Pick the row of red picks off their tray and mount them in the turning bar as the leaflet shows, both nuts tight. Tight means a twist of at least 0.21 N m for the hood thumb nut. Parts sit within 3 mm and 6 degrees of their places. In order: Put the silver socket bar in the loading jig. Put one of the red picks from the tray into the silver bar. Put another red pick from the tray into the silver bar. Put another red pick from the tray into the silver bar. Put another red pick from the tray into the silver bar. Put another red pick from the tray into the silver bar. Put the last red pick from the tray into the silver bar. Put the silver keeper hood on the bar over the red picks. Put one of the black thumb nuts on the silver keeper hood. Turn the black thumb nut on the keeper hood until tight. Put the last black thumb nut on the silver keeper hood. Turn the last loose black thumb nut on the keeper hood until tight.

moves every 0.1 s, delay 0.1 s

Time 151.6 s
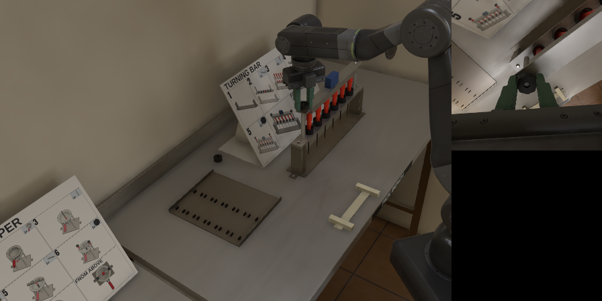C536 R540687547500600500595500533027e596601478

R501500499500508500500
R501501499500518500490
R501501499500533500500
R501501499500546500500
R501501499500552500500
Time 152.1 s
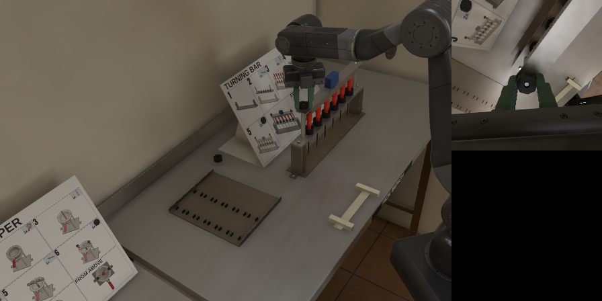C536 R540687547500600500600500495026e596601478

R501501499500554500500
R501501499500554500500
R501501499500554500500
R501501499500554500500
R501501499500554500500
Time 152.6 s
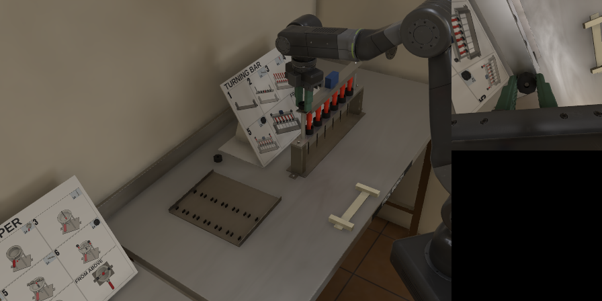C536 R540687547500600500548500412026e596601478

R501501499500555500500
R501501499500555500500
R501500499500554500500
R501500499500554500500
R501500499500554500500
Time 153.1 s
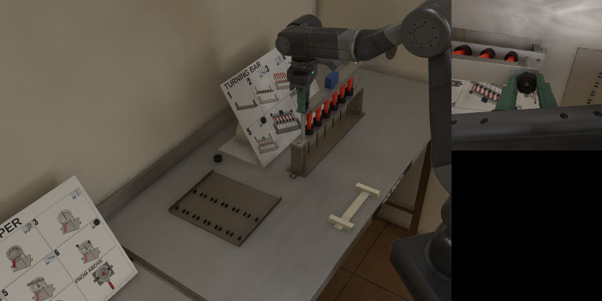C536 R540687547500600500449500414026e596601478

R501500499500553500500
R501500499500553500500
R501500499500554500500
R501500499500554500500
R501500499500554500500
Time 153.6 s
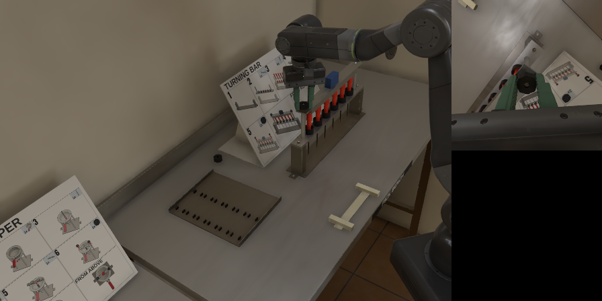C536 R540687547500600500400500500026e596601478

R501500500500554500500
R501500500500553500500
R501500500500553500500
R501500500500554500500
R501500500500554500500
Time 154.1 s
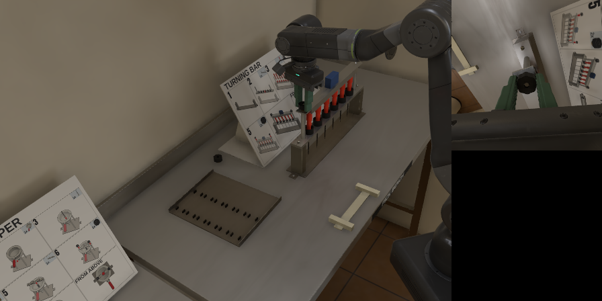C536 R540687547500600500448500586026e595601478

R501500499500554500500
R501500499500554500500
R501500499500550500500
R501500499500530500500
R501500499500510500500
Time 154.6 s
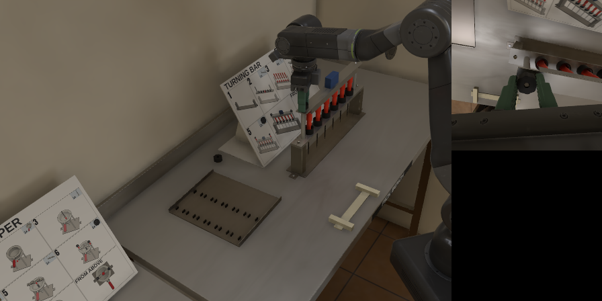C536 R540687547500600500541500591026e595601478

hold
hold
R501500500500500500515
R501500500500500500512
hold
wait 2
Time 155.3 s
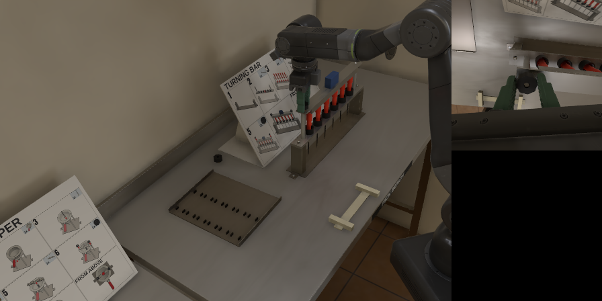C536 R540687547500600500544500590040e595601478

R502499499
R502499499500499500500
R501499499500492500500
R501499499500483500500
R501499499500467500500
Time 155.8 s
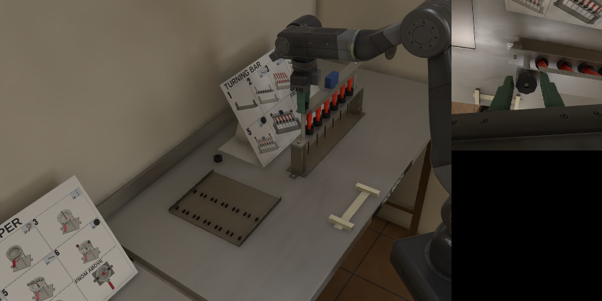C536 R541687547500600500536500593038e595601478

R501500499500453501500
R501500499500448501500
R501499500500447500500
R501499500500446500500
R501499499500446500500
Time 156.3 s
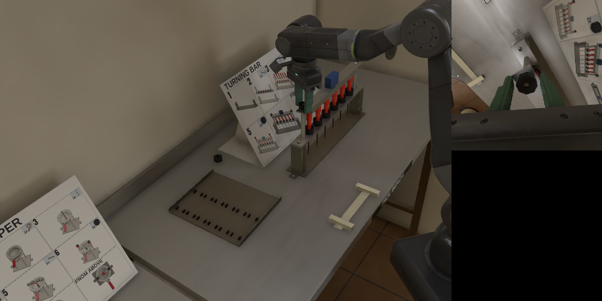C536 R540687547500600500449500586038e595601478

R501499499500447500500
R501499499500447500500
R501499500500446500500
R501499500500446500500
R501500499500447500500
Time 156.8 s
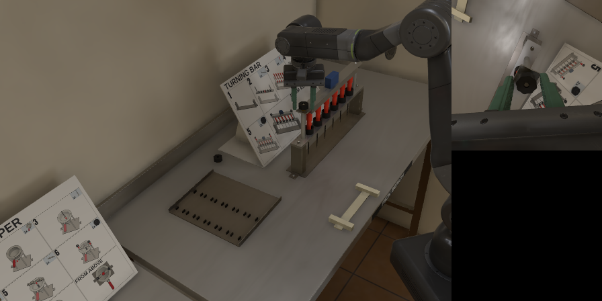C536 R540687547500600500400500500038e595601478

R501500499500447500500
R501499499500446500500
R501499500500446500500
R501499500500447500500
R502499499500447500500
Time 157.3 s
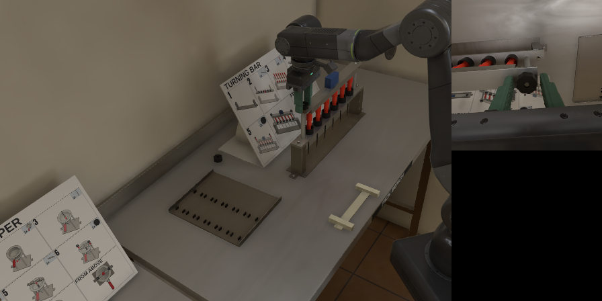C536 R540687547500600500449500414038e595601478

R502499499500446500500
R501499499500446501500
R501500499500447500500
R501499499500447500500
R501499499500446500500
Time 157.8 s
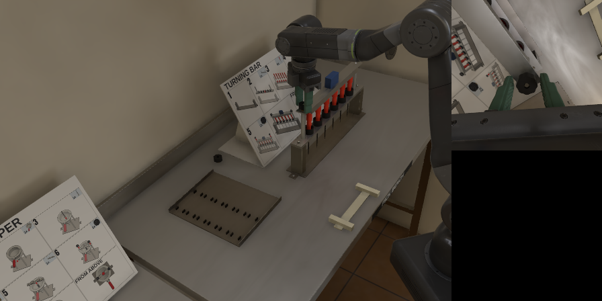C536 R540687547500600500547500412038e595601478

R501499500500446500500
R501500500500447500500
R501500499500447501500
R501499499500446501500
R501498499500450500500
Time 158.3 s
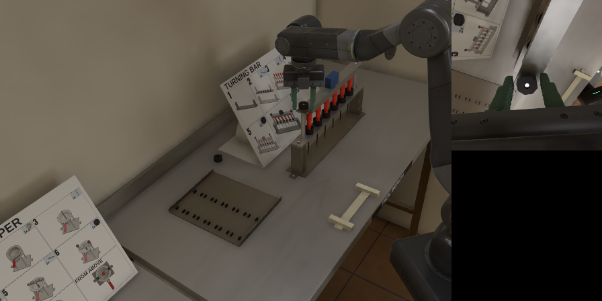C536 R540687547500600499600500495038e595601478

R501499500501470500500
R501500500500490500500
hold
R501499499500500500482
hold
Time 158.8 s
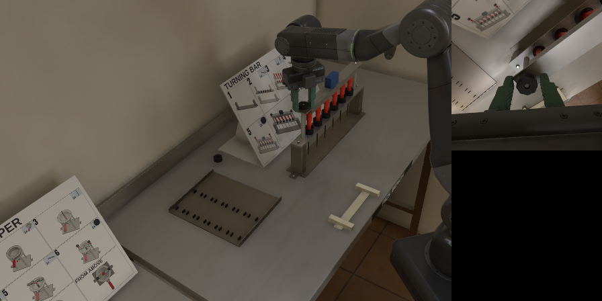C536 R540687547500600499595500532038e595601478

hold
hold
hold
hold
R501500499500501501500
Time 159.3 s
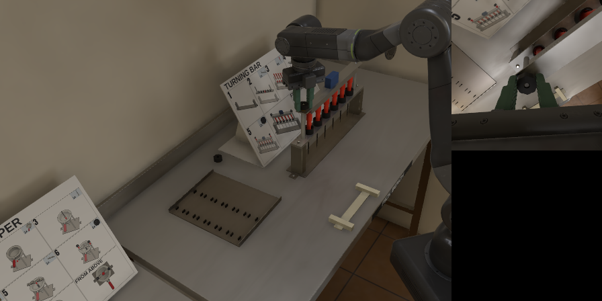C536 R540687547500600500595500532027e595601478

R501500499500508500500
R501500499500517500490
R501500499500532500500
R501500499500546500500
R501500499500551500500
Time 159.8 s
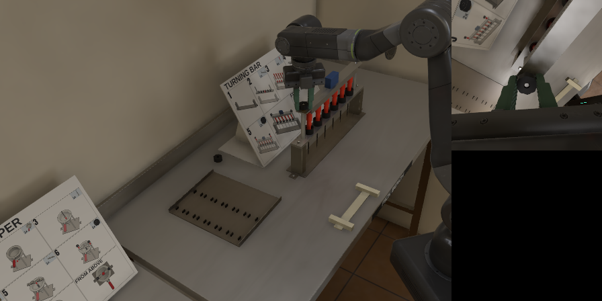C536 R540687547500600500600500495026e595601478

R501500499500552500500
R501500499500552500500
R501500499500552500500
R501500499500552500500
R501500499500552500500
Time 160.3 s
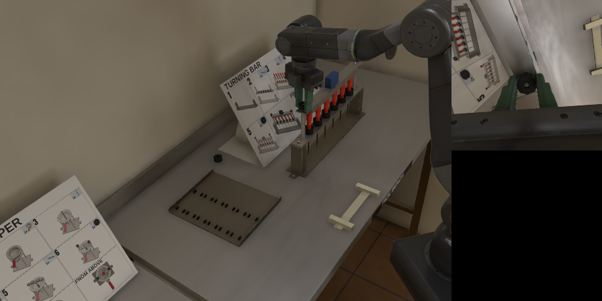C536 R540687547500600500550500413026e595601478

R501500499500552500500
R501500499500552500500
R501500499500552500500
R501500499500553500500
R501500499500553500500
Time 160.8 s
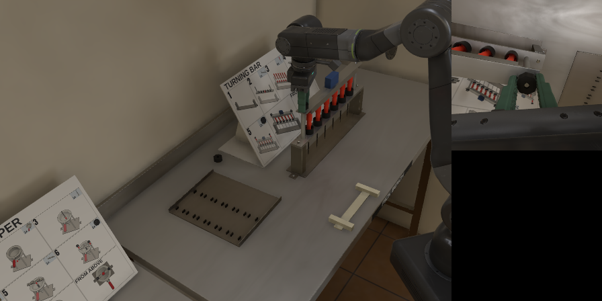C536 R540687547500600500454500411026e596601478

R501500499500552500500
R501500499500552500500
R501500500500552500500
R501500500500552500500
R501500500500552500500
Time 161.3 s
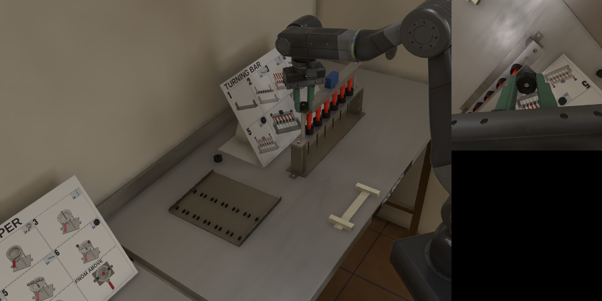C536 R540687547500600500400500491026e595601478

R501500499500552500500
R501500499500552500500
R501500499500552500500
R501500499500552500500
R501500499500552500500
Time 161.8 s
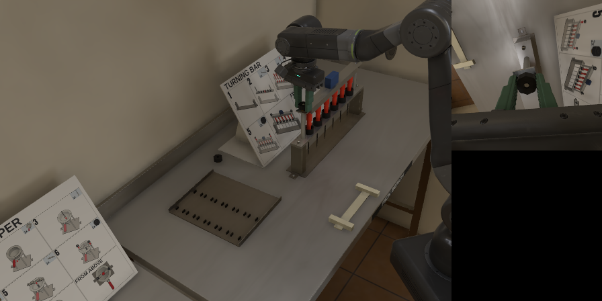C536 R540687547500600500439500579026e595601478

R501500499500552500500
R501500499500553500500
R501500499500549500500
R501500499500531500500
hold
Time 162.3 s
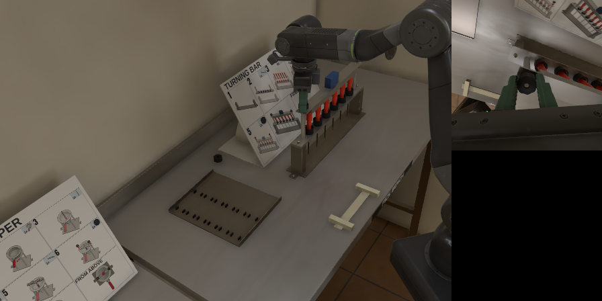C536 R540687547500600500526500597026e595601478

hold
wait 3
R501499499500502500515
hold
hold
hold
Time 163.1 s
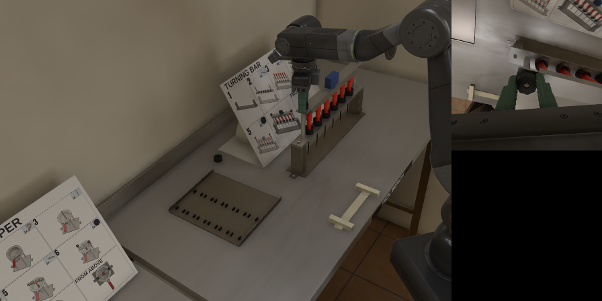C536 R540687547500600500530500595035e595601478

hold
hold
R500493500500499500500
R499482499500497500500
R495480498499492498500
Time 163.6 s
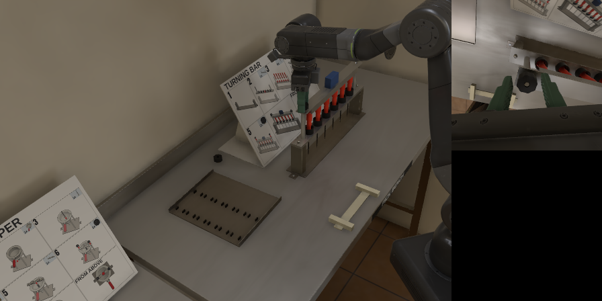C536 R540685547501600500530500595041e595601478

R489490497499487496500
R483500496498483496500
R482502495498482496500
R483503495499482495500
R483504496499482495500
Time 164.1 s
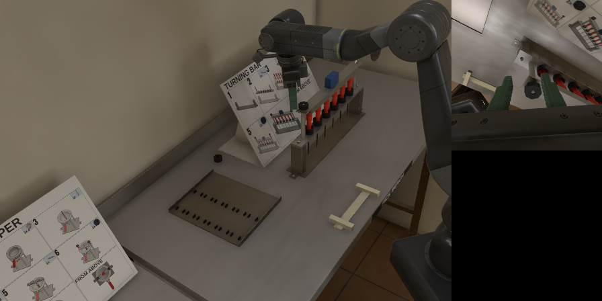C536 R532682545508600498502501600041e590603479

R482505497499482496500
R481506498499482497500
R480508498499482497500
R479510499499482496500
R478512499500482497500
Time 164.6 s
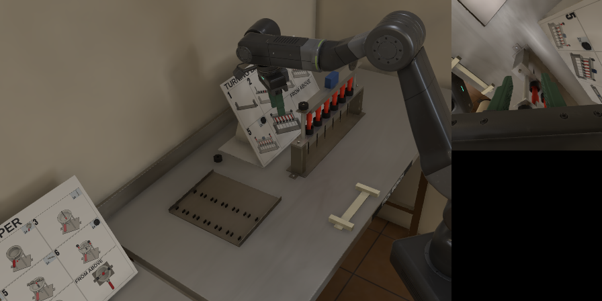C536 R521686544516599501468504595041e579609481

R476513500500482497500
R475515500500482498500
R474518500501482498500
R474520502502482498500
R472523505502482499500
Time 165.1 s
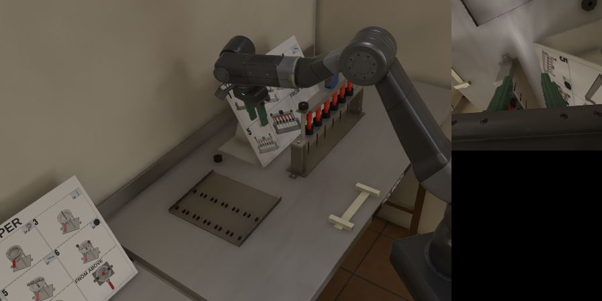C536 R506695544520598508437507578041e567617483

R471527508502481500500
R469530510503481500500
R469533513504482500500
R468536516505483500500
R468537517505483501500
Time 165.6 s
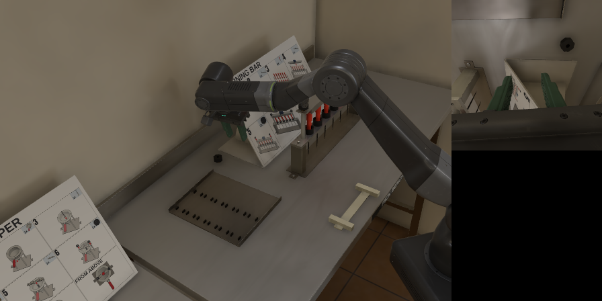C536 R489712550517596520414505551041e553630486

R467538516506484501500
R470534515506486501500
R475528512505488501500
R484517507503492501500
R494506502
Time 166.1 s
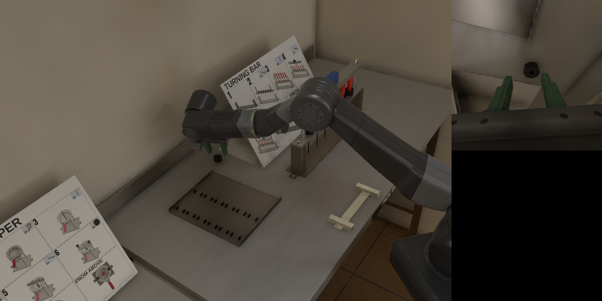C536 R472731558510594532404501527041e541648489

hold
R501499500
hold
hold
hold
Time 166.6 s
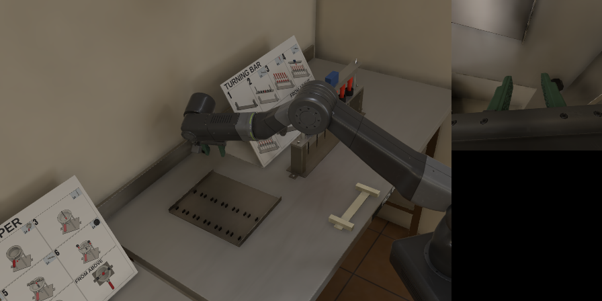C536 R471732558509594533403500526041e540650489

R496499507505493500500
R490499516510487499500
R487500518512485499500
R487500518512485499500
R487499517512485499500
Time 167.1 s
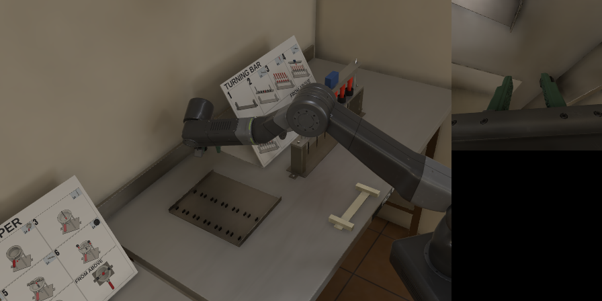C536 R466732565503588547400499507041e539652489

R489499515511486499500
R494498509507492500500
hold
hold
R501499499
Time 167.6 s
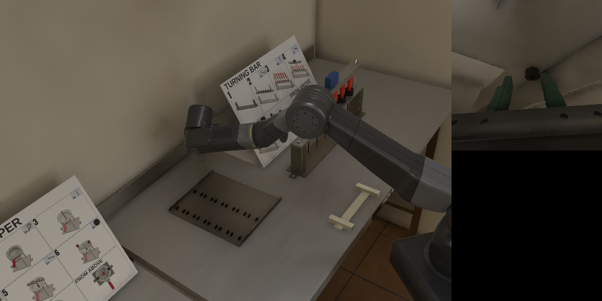C536 R462732570495582557400500492041e538654490

R500500501
R497505507
R494510514
R494511516
R496510513
R499510509
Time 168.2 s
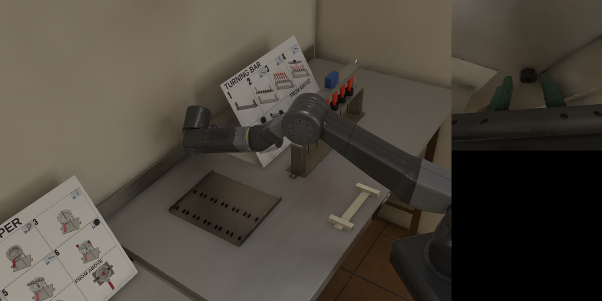C536 R459736575495582557400500492041e536662493

R501510507
R500510507500500500479
hold
R501510506
hold
